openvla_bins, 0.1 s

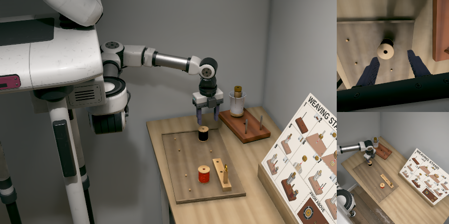R 156 29 1736, 4 86 51, 94 -21 27, 60. Base. Camera 1857, -4 -86 -51

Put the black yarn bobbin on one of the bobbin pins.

126 130 130 128 128 128 139 128 128 128
